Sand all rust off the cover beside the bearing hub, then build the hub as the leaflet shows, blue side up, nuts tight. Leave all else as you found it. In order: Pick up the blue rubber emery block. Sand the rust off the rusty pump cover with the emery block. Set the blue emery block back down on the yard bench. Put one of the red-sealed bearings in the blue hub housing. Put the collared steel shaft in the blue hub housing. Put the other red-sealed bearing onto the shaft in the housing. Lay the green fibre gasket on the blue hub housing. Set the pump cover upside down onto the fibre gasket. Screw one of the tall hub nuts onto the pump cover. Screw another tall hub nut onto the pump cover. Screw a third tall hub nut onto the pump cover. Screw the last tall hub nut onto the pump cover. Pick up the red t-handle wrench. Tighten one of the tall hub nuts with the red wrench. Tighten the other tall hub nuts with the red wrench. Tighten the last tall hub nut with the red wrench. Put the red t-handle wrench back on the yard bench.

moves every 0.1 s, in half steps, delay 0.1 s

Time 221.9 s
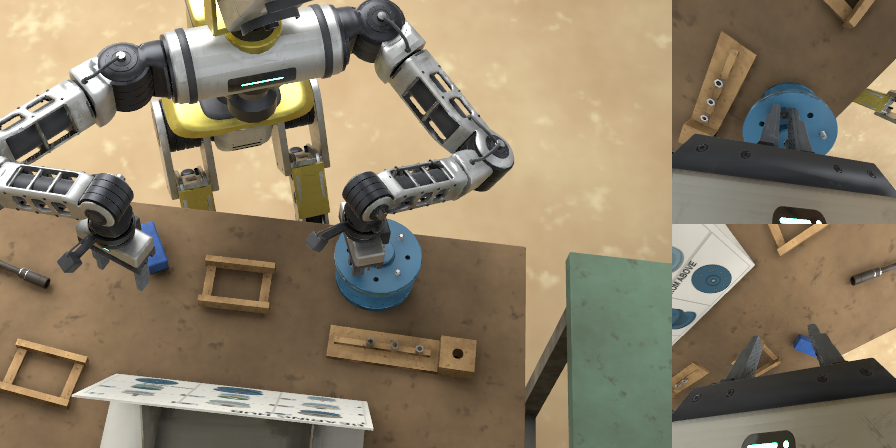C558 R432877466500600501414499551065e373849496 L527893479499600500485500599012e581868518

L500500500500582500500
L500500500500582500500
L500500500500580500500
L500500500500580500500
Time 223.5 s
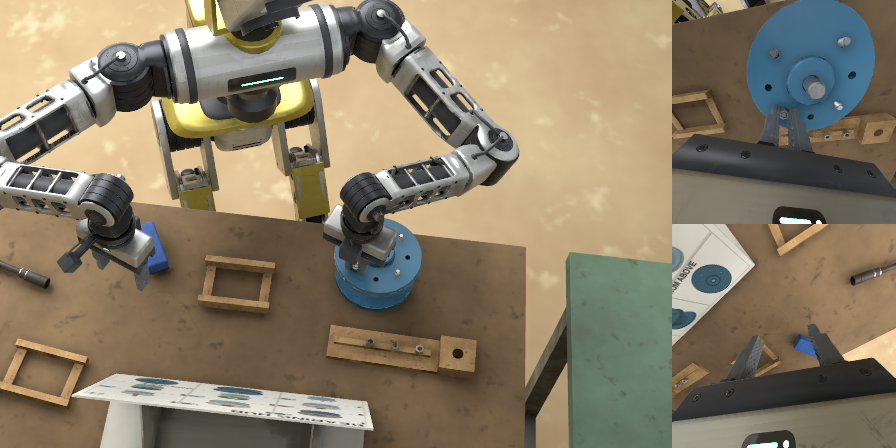C558 R432877466500600501414499551065e373849496 L527893479500600501587500451012e582863518

L500500500500500500515
L500500500500500500509
hold
hold
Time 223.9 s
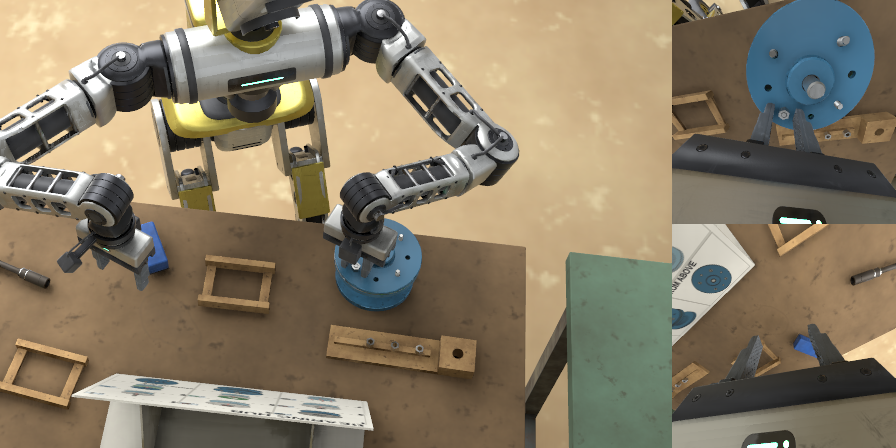C558 R432877466500600501414499551065e373849496 L527893479500600501587500451023e582863518

hold
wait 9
L500500500500486500500
L500500500500462500500
L500500500500444500500
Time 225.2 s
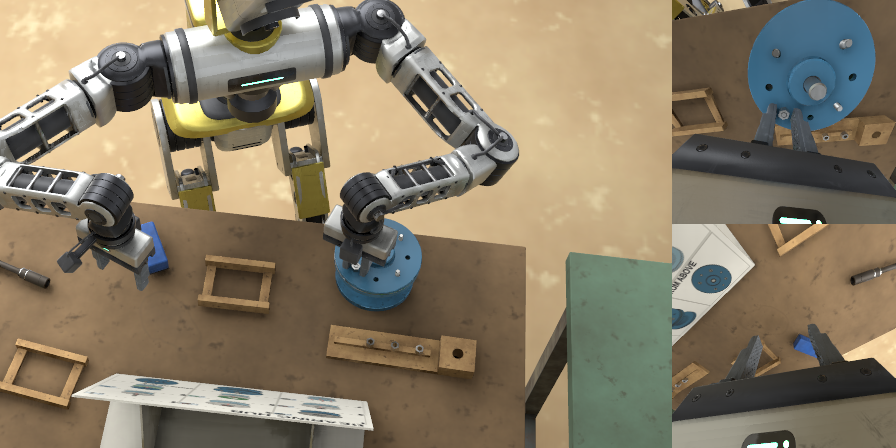C558 R432877466500600501414499551065e373849496 L527893479500600501593500462021e582863518

L500500500500438500500
L500500500500436500500
L500500500500436500500
L500500500500438500500
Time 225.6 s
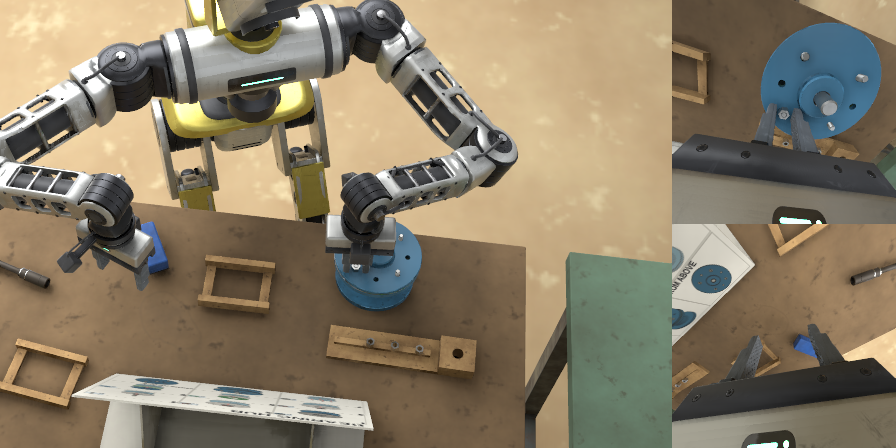C558 R432877466500600501414499551065e373849496 L527893479500600501600500508021e582864518

L500500502500438500500
L500500502500438500500
L500500500500438500500
L500500500500438500500
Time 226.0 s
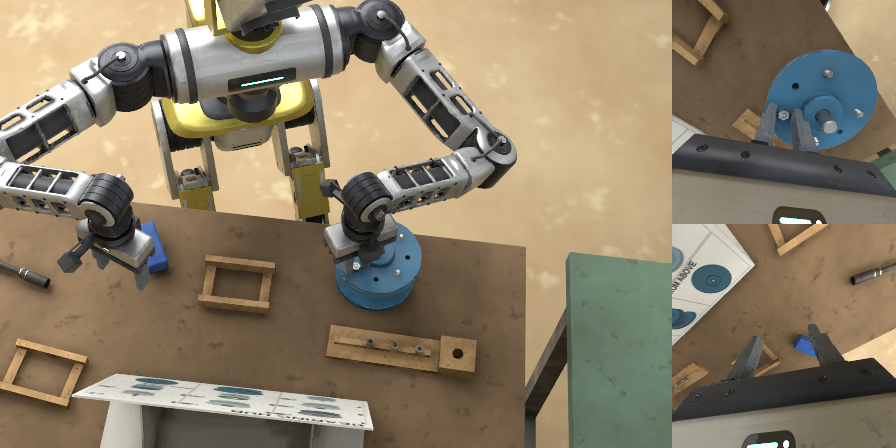C558 R432877466500600501414499551065e373849496 L527893479499600501589500546021e582865518

L500500500500436500500
L500500500500436500500
L500500498500438500500
L500500498500438500500
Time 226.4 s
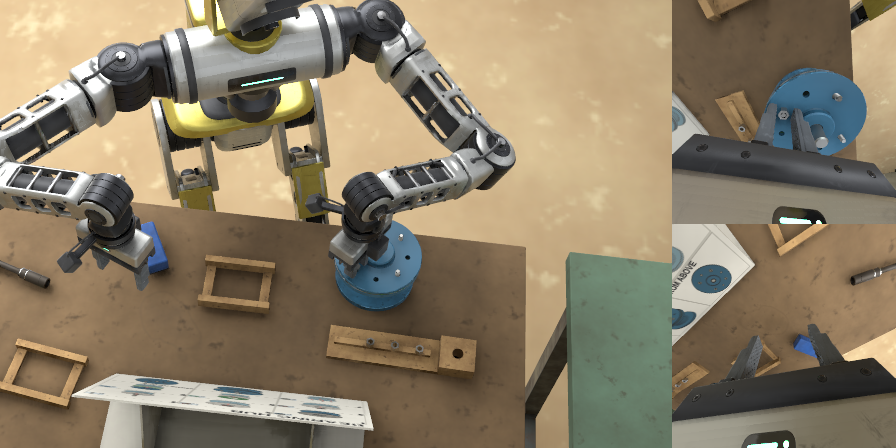C558 R432877466500600501414499551065e373849496 L527893479499600500554500584021e581867518

L500500500500438500500
L500500500500438500500
L498500500500436500500
L500500500500436500500
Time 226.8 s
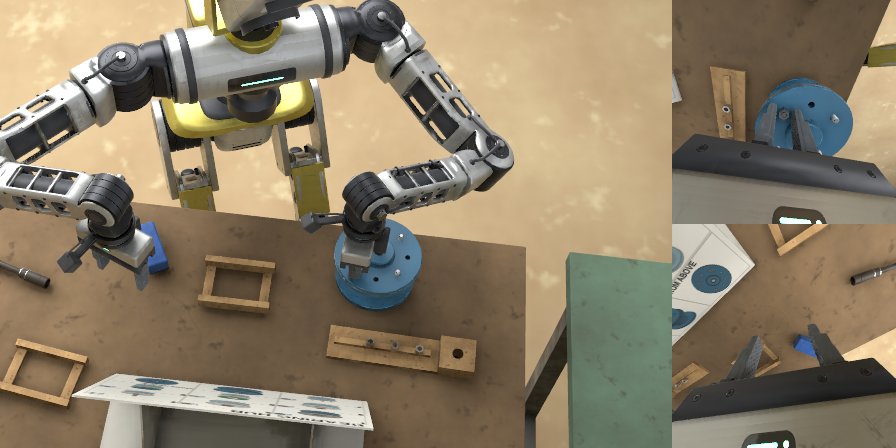C558 R432877466500600501414499551065e373849496 L527893479499600500516500599021e581868518

L500500500500438500500
L500500500500438500500
L500500500502438500500
L500500500502438500500
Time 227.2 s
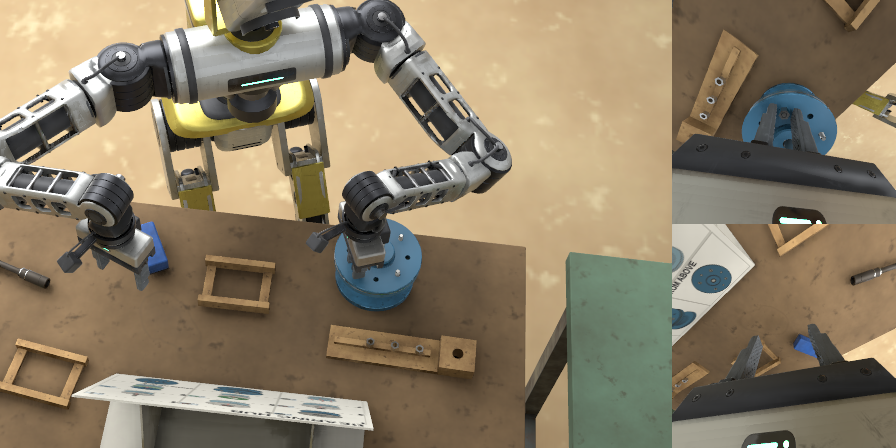C558 R432877466500600501414499551065e373849496 L527893479499600499470500595021e580869518

L500500500500436500500
L500500500500436500500
L500500500500438500500
L500502500500438500500
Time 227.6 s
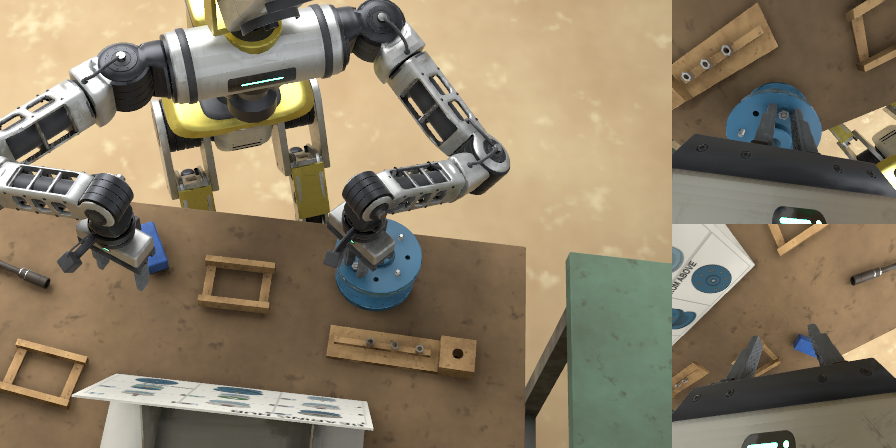C558 R432877466500600501414499551065e373849496 L527893479499600500430500571021e580870518

L500502500500452500500
L500500500500476500500
hold
hold
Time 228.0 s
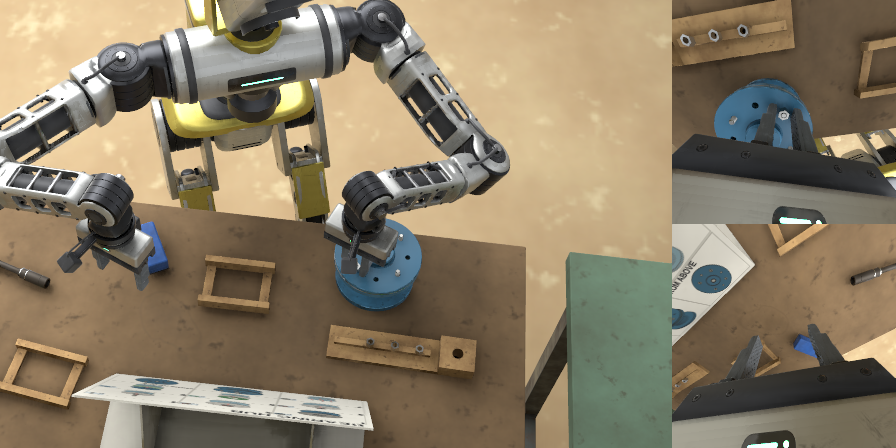C558 R432877466500600501414499551065e373849496 L527893479499600499413500549021e580870518

L502500500
hold
hold
hold
L500500500500500500495
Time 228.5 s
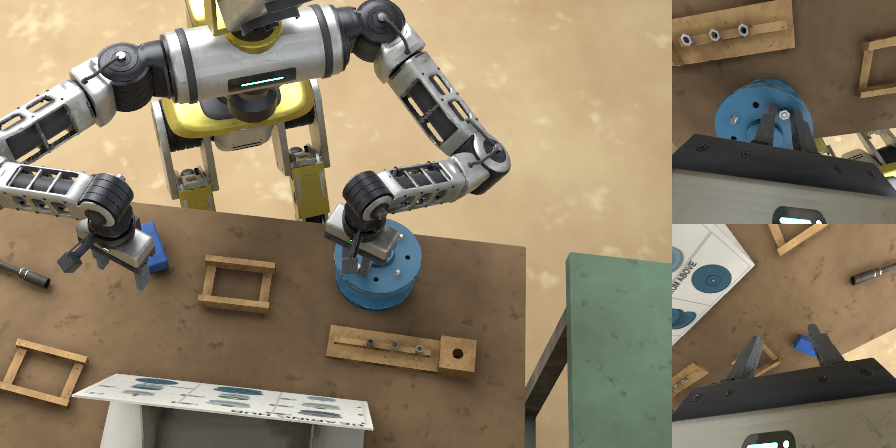C558 R432877466500600501414499551065e373849496 L527893479499600499413500550021e580870518

hold
L500500500500500500495
hold
L500500500500500500496
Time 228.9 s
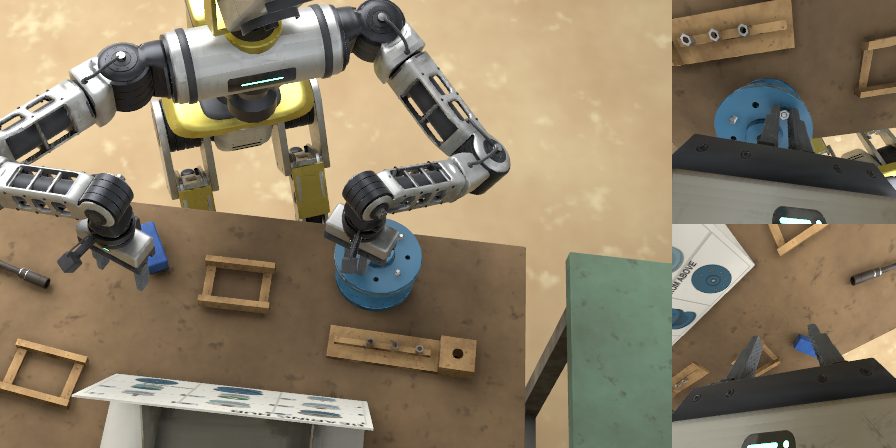C558 R432877466500600501414499551065e373849496 L527893479499600499413500550012e580870518

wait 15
L500500500500518500500
L500500500500548500500
L500500500500572500500
L500500500500580500500
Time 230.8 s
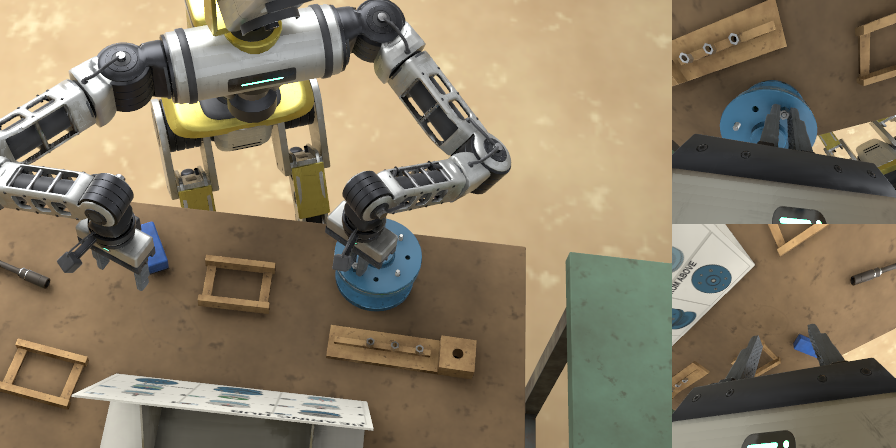C558 R432877466500600501414499551065e373849496 L527893479499600499427500568012e580870518

L500500500500582500500
L500500500500582500500
L500500500500580500500
L500500500500580500500
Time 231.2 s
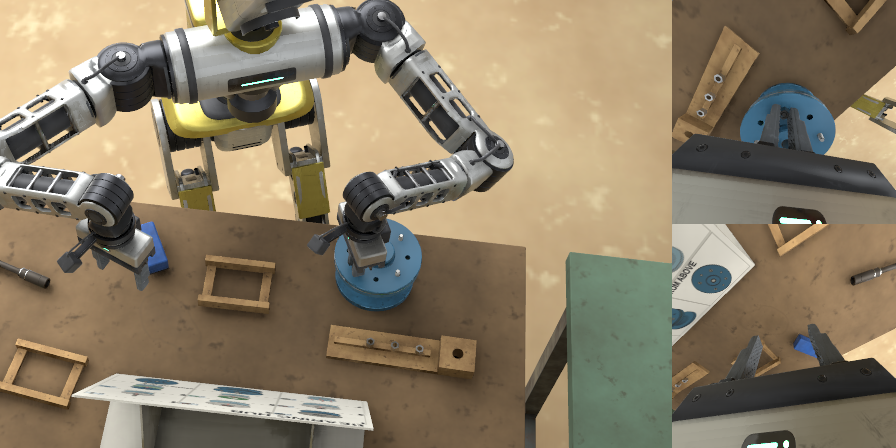C558 R432877466500600501414499551065e373849496 L527893479499600500485500599012e581868518

L500500500500582500500
L500500500500582500500
L500500500500580500500
L500500500500580500500
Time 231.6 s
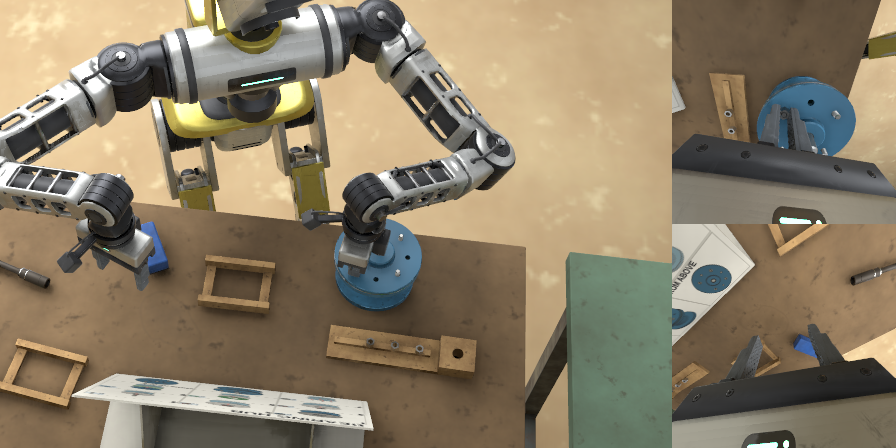C558 R432877466500600501414499551065e373849496 L527893479499600501537500593012e581867518

L500500500500580500500
L500500500500582500500
L500500500500582500500
L500500500500580500500
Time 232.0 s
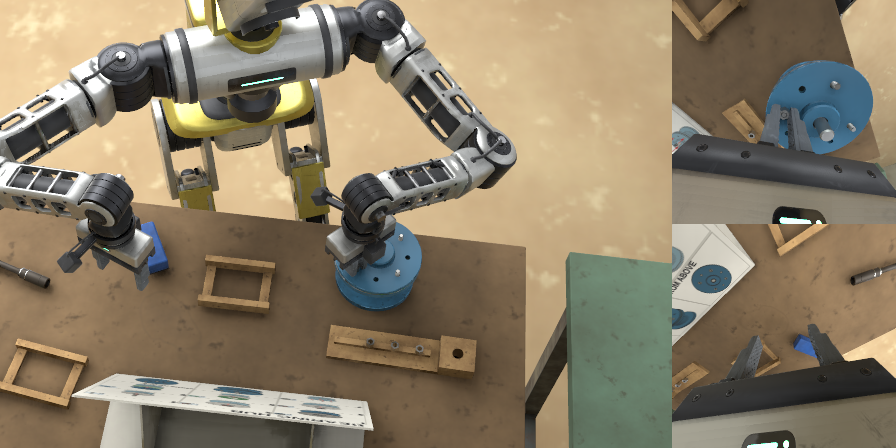C558 R432877466500600501414499551065e373849496 L527893479500600501587500550012e582865518

L500500500500580500500
L500500500500582500500
L500500500500582500500
L500500500500580500500
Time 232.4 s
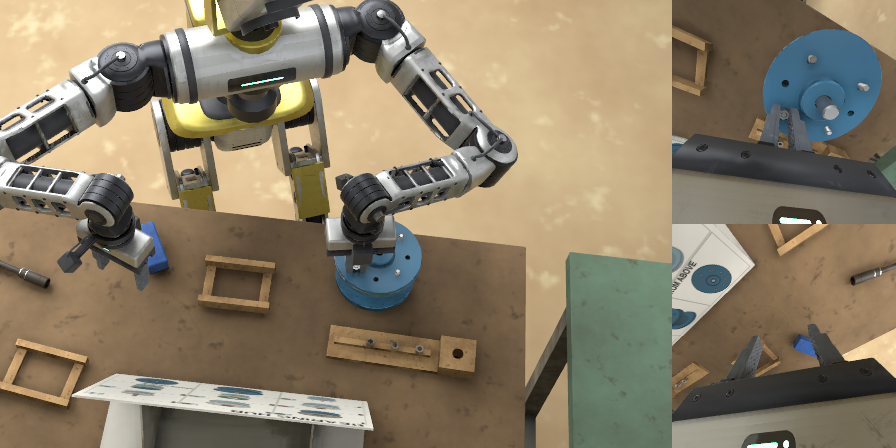C558 R432877466500600501414499551065e373849496 L527893479500600501600500500012e582864518

L500500500500580500500
L500500500500564500500
L500500500500532500500
hold
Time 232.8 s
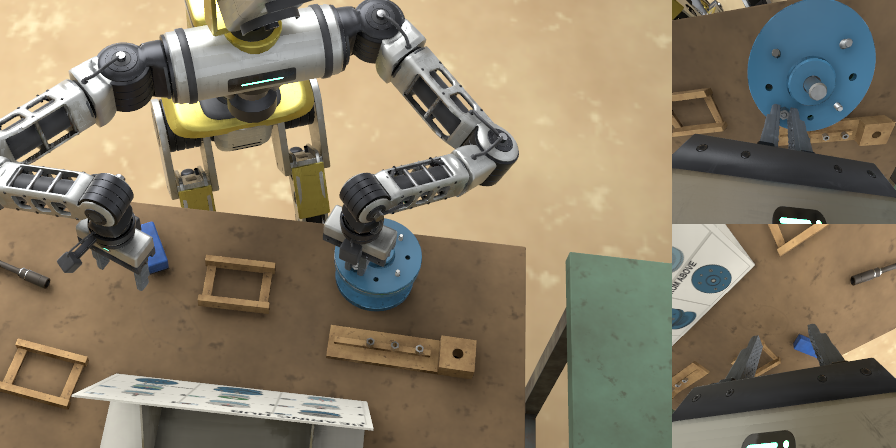C558 R432877466500600501414499551065e373849496 L527893479501600501587500451012e582863518

hold
L500500500500500500514
L500500500500500500509
hold
